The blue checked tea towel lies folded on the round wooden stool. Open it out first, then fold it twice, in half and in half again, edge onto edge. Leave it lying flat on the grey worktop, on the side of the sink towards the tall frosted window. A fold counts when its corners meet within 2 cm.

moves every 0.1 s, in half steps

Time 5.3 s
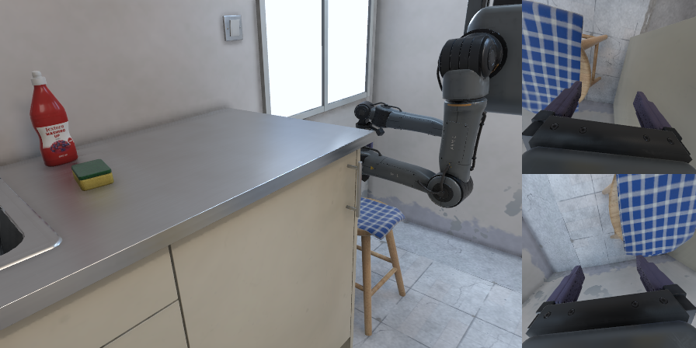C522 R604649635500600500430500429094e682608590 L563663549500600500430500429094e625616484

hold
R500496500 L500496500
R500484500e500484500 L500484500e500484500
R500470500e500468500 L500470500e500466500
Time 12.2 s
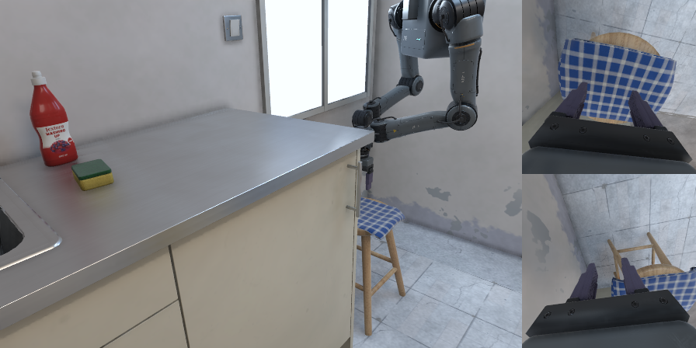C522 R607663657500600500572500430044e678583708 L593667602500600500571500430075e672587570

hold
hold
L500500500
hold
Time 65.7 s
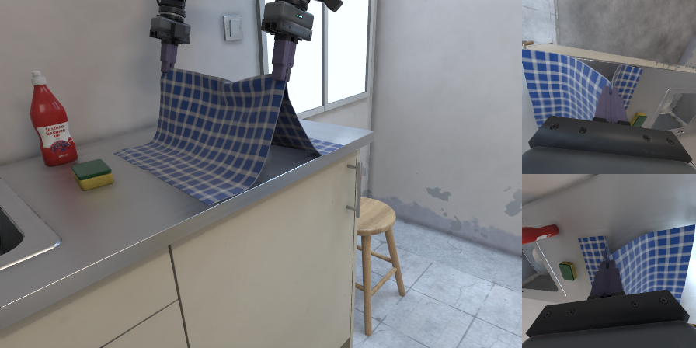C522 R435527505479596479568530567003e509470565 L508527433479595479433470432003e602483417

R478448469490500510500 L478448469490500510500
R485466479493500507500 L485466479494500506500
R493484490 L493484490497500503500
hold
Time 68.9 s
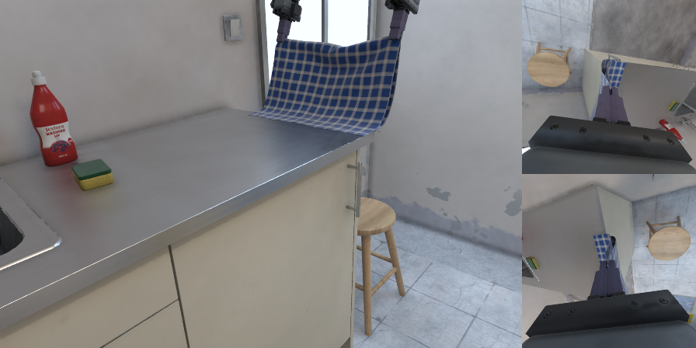C522 R518518590474593474566537566003e595469654 L592518518474593474435463434003e688483506

B483488500
B489493500
B495497500
hold
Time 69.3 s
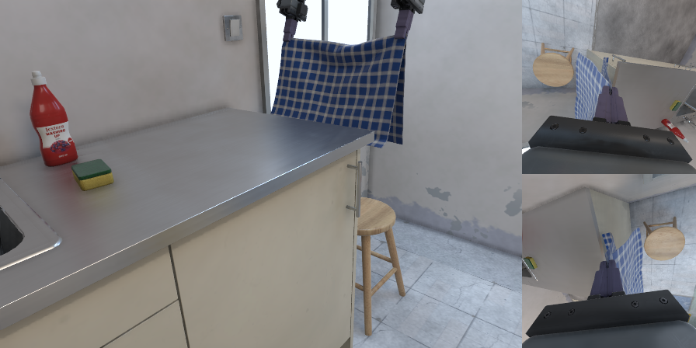C522 R523519595474593474566537566003e599469659 L597518523474593474435463434003e693483511

hold
hold
hold
hold
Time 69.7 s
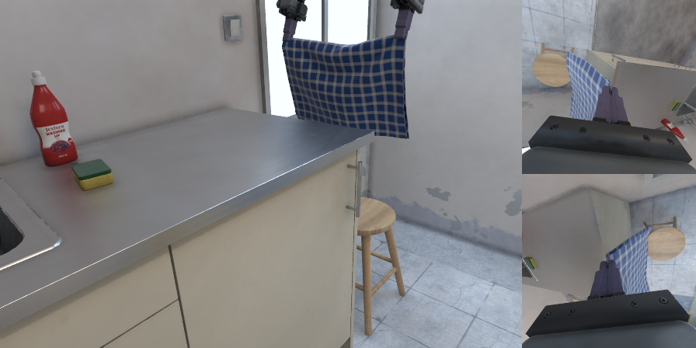C522 R523518595474593474566537566003e599469658 L597518522474593474435463434003e693483511

hold
hold
hold
hold
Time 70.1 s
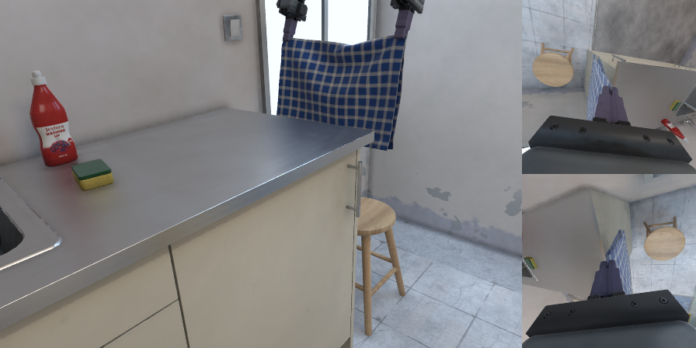C522 R523518595474593474566537566003e599469659 L597518523474593474435463434003e693483511

hold
hold
hold
hold
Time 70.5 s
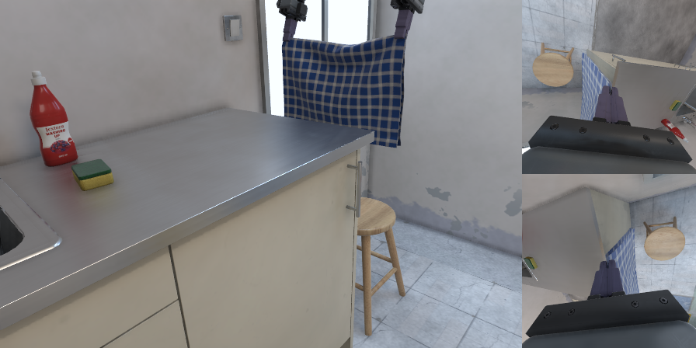C522 R523518595474593474566537566003e599469659 L597518523474593474435463434003e693483511

hold
hold
hold
hold
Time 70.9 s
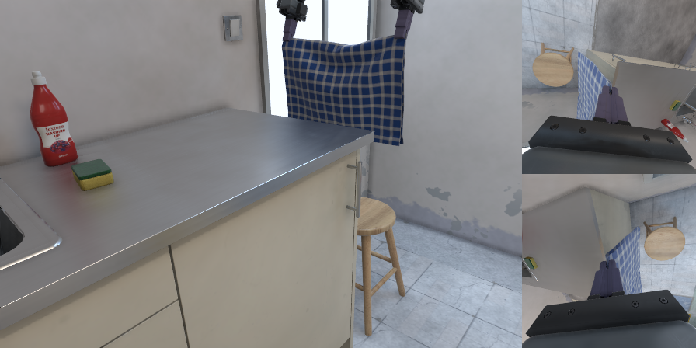C522 R523518595474593474566537566003e599469659 L597518523474593474435463434003e693483511

hold
hold
hold
hold
